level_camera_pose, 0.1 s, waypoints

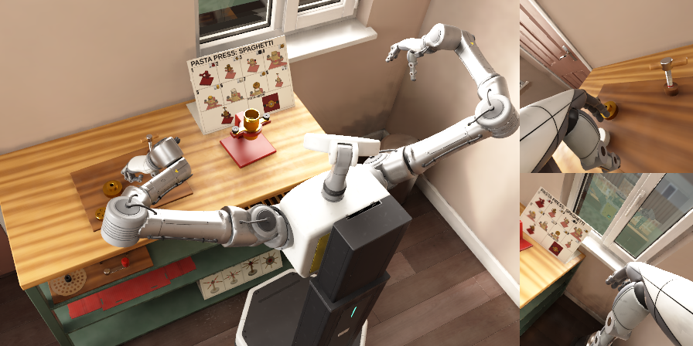R 585 1206 1467, 0 100 0, -51 0 86, 104, tips 9 -10 133, 25 112 135, 7 113 135, -11 113 131. L -310 1441 1095, 0 100 0, 97 0 -25, 69, tips 12 -8 134, 26 -94 135, 7 -94 136, -11 -43 71. Base. Camera 1554, 5 78 62, 100 -6 0
R646801617500600500449500586104t500500500i500500500m500500500r500500500 L423860524500600500597500475069t500500500i500500500m500500500r500500500 B500500500

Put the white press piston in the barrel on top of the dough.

L413865516500600500597500477069
